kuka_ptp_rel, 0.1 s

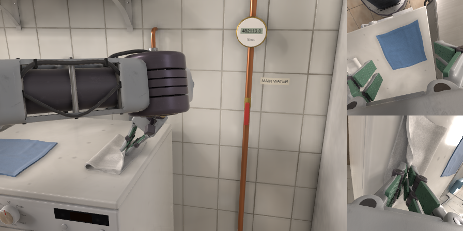R joints 85 52 -103 67 133 -68 1, 664 -310 884, 0 60 -80, 0 80 60, 6. L joints 105 36 -89 99 103 -98 64, 539 93 1115, 0 0 -100, 0 100 0, 112. Torso joints 337. Camera -246 -675 1321, 92 22 -33, 23 -97 -1

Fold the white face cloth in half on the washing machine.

R: PTP_REL {A1 0.02, A2 0.04, A3 0.00, A4 0.28, A5 -0.09, A6 0.15, A7 0.20}
R: GRIP(7.3)
